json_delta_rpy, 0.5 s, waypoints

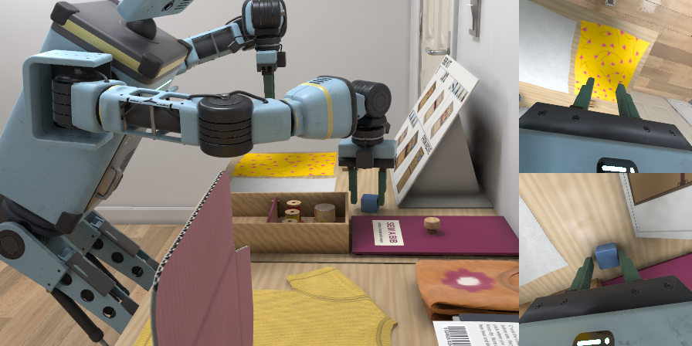R 647 -196 27, 0 0 -100, 98 -21 0, 45. L 420 148 182, 0 0 -100, 0 100 0, 40. Base. Camera 574 -1426 467, -12 95 -29, 99 11 -5

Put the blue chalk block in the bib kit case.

{"right": {"position": {"x": -0.9, "y": -0.4, "z": 13.0}, "grip": 0.00}, "left": {"position": {"x": 0.0, "y": 0.0, "z": 0.2}}, "base": {"forward": 0.0, "left": 0.1, "turn_left": 0.0}}
